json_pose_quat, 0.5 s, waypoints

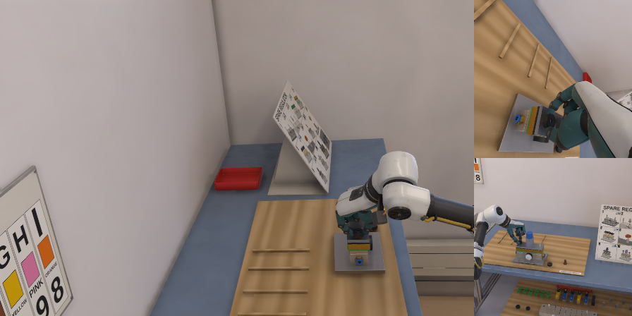R 532 -328 110, -16 -32 -93, 89 -45 0, 7, tips 10 29 124, 21 59 124, 7 45 63, -10 44 56, -22 42 51. Base. Camera 737 746 776, 4 -92 -39, -99 0 -12
{"arm": {"position": [0.532, -0.328, 0.110], "rotation": [0.097, 0.837, 0.516, -0.158], "gripper": 0.007, "thumb": [0.010, 0.029, 0.124], "index": [0.021, 0.059, 0.124], "middle": [0.007, 0.045, 0.063], "ring": [-0.010, 0.044, 0.056], "little": [-0.022, 0.042, 0.051]}, "base": [0.000, 0.000, 0.000]}

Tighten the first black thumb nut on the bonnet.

{"arm": {"rotation": [0.086, 0.869, 0.456, -0.169], "gripper": 0.000, "thumb": [0.019, 0.055, 0.116], "index": [0.020, 0.039, 0.116], "middle": [0.007, 0.046, 0.062], "ring": [-0.010, 0.043, 0.056]}}
